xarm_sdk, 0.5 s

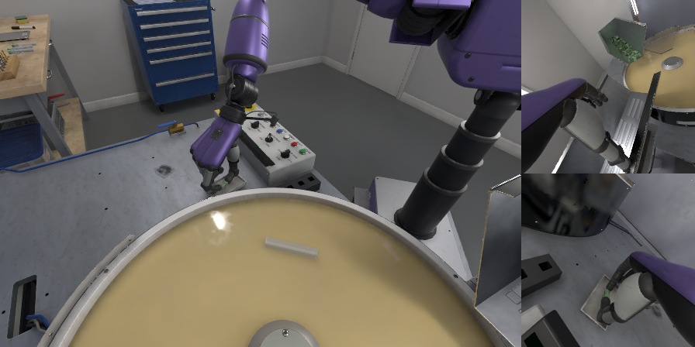R 411 -877 712, 0 1 -100, 91 -41 -1, 10, tips 30 56 195, 30 106 198, 11 78 110, -18 74 98, -39 73 89. L 651 -124 1189, 0 0 -100, -100 0 0, 168, tips 26 18 216, 37 -182 218, 7 -183 219, -22 -184 213, -49 -181 180. Camera 1017 -583 1379, -72 -18 -67, -26 97 1
right.set_servo_cartesian([411.0, -877.3, 711.8, -179.6, -0.2, 65.9])
right.set_gripper_position(49)
right.move_thumb(29.9, 56.3, 195.0)
right.move_index(30.3, 105.9, 197.8)
right.move_middle(11.3, 78.4, 109.8)
right.move_ring(-17.9, 74.4, 98.2)
right.move_little(-38.6, 72.8, 89.1)
left.set_servo_cartesian([651.2, -123.9, 1189.2, 180.0, 0.0, -90.0])
left.set_gripper_position(850)
left.move_thumb(26.3, 18.5, 216.2)
left.move_index(36.9, -182.4, 218.3)
left.move_middle(7.0, -183.0, 219.2)
left.move_ring(-21.9, -184.0, 212.7)
left.move_little(-49.1, -180.8, 180.0)

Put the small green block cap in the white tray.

right.set_servo_cartesian([411.6, -877.5, 707.6, -179.8, -0.1, 65.9])
right.set_gripper_position(0)
right.move_thumb(30.6, 62.7, 193.1)
right.move_index(31.3, 100.1, 195.2)
right.move_middle(11.3, 78.0, 110.2)
right.move_ring(-17.8, 74.3, 98.1)
right.move_little(-37.4, 72.3, 89.8)
left.set_servo_cartesian([651.4, -123.9, 1189.0, 180.0, 0.0, -90.0])
